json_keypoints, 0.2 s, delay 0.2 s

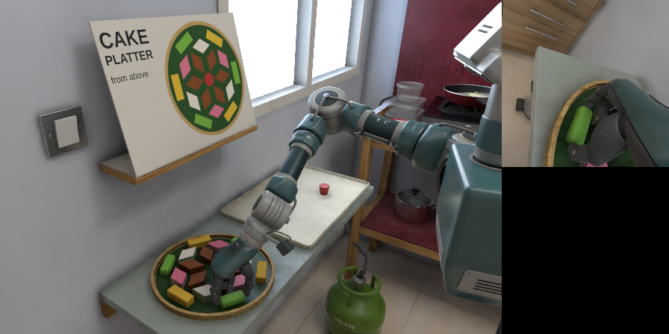R 506 53 26, 0 0 -100, 71 70 0, 38, tips 15 10 124, 15 83 125, 6 44 73, -10 40 64, -21 39 58. Base. Camera 238 673 666, 31 -85 -42, -94 -34 1
{"arm": {"points": [506.9, 52.9, 146.4, 485.9, 32.6, 26.5, 527.1, 72.9, 26.3], "thumb": [15.0, 10.4, 124.0], "index": [15.3, 82.6, 125.2], "middle": [6.0, 43.5, 73.0], "ring": [-9.5, 40.4, 64.5], "little": [-21.4, 39.1, 58.4]}, "base": [0.0, 0.0, 0.000]}

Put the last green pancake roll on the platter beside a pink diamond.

{"arm": {"points": [506.9, 52.8, 146.5, 484.3, 30.9, 26.6, 528.7, 74.5, 26.4], "thumb": [14.7, 6.8, 124.0], "index": [15.3, 85.9, 125.2], "middle": [6.1, 43.5, 72.3], "ring": [-9.5, 40.4, 64.2], "little": [-21.2, 39.1, 58.2]}, "base": [-0.1, 0.2, 0.000]}
